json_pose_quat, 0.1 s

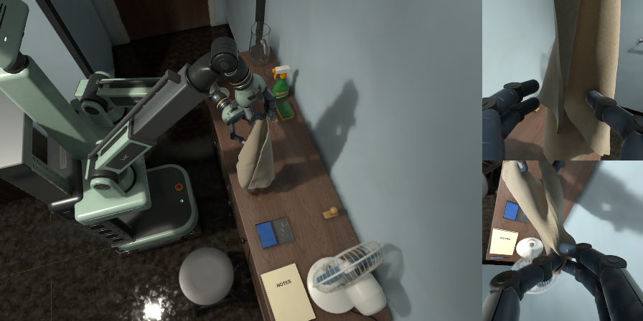R 607 -294 1394, 43 -16 -89, 81 50 30, 0, tips 0 -8 143, 12 4 145, -12 4 146. L 594 -224 1161, 40 -91 -11, -91 -40 0, 55, tips 0 36 145, 12 -35 146, -12 -35 146. Camera 397 -777 2134, 12 43 -89, 96 -27 0
{"right": {"position": [0.607, -0.294, 1.394], "rotation": [0.229, 0.500, 0.834, 0.044], "gripper": 0.000, "thumb": [0.000, -0.008, 0.143], "index": [0.012, 0.004, 0.145], "middle": [-0.012, 0.004, 0.146]}, "left": {"position": [0.594, -0.224, 1.161], "rotation": [0.364, 0.624, -0.407, 0.559], "gripper": 0.055, "thumb": [0.000, 0.036, 0.145], "index": [0.012, -0.035, 0.146], "middle": [-0.012, -0.035, 0.146]}}

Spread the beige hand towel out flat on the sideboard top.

{"right": {"rotation": [0.229, 0.501, 0.834, 0.044], "thumb": [0.000, 0.025, 0.119], "index": [0.012, -0.023, 0.128], "middle": [-0.012, -0.026, 0.126]}, "left": {"gripper": 0.048, "thumb": [0.000, 0.031, 0.145], "index": [0.012, -0.030, 0.146], "middle": [-0.012, -0.030, 0.146]}}
